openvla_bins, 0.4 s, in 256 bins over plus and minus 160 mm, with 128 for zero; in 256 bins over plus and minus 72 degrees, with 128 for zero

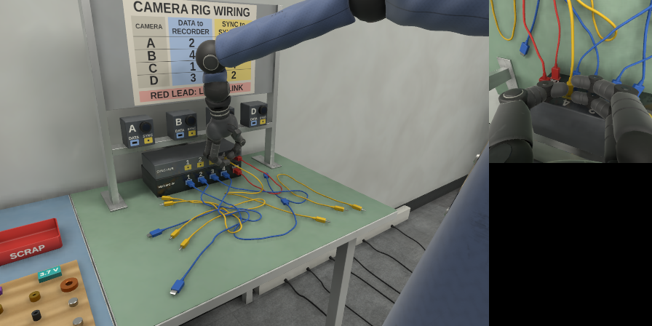R -59 -8 1098, 8 79 60, -78 43 -45, 3, tips 0 -15 159, 15 10 161, -15 12 161. Base. Camera 1296, 2 -93 -38

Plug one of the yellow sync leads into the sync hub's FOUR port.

128 128 128 128 128 128 41 128 112 133 128 144 132 128 144 132 128 128 128
